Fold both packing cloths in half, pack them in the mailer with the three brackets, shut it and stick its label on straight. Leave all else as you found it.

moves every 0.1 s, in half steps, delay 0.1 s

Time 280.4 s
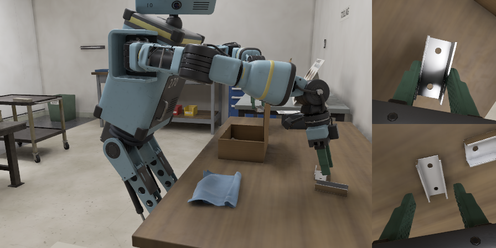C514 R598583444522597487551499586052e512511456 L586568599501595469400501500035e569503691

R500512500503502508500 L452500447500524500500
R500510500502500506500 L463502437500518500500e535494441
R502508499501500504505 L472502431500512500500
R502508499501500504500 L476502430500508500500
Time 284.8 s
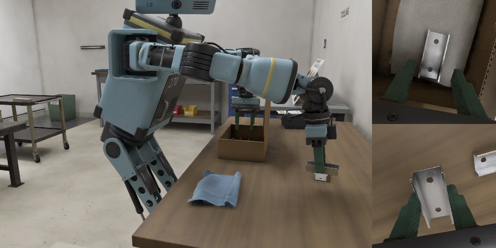C514 R592580443513599492550500587035e512510456 L562580553491595471405500531048e584511642

R427464509501494502500 L500466519
R426468511500494500500 L501466521
R424476514500494500500 L502470523
R422484521501492502500 L502476525504500499500
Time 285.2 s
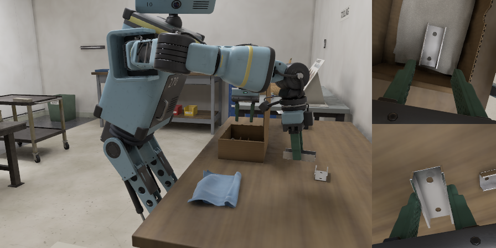C514 R576573446513599493546500589035e495504446 L563573558490595471405500531048e584507647

R423488529501492502500e428490476 L504484524506500498500
R423494535501492502500e430492480 L505488526508500499500
R423496540501492502500e431498484 L503490527510500499500
R428496542501492502500e441500489 L502490529509500497500
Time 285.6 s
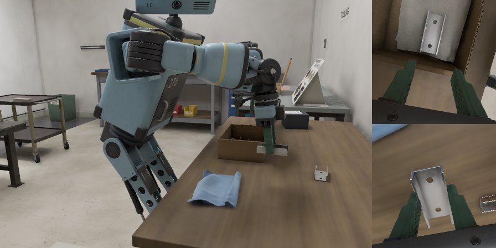C514 R559571452513599494540500591035e479502441 L563569563491597475405499531048e584504651

R434498546503494501500 L502490531509500497500
R439500551503492501500 L502492535509500497500
R445498555500492500500 L502492537509500497500e496478518
R459500563500492500500 L504492543511500496500
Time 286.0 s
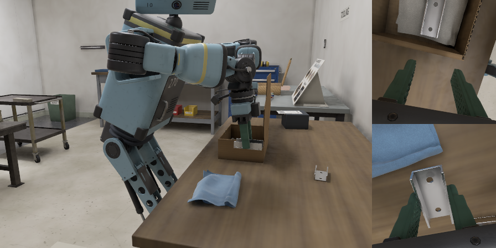C514 R545570463513599495535500594035e467503439 L564567570494598482405500531048e584500654

R476500572500492500500 L505492545511500496503
R498500579 L504494537512500498500
R513500580 L505496526508500499495
R519502580e569488510 L505498520506500498500
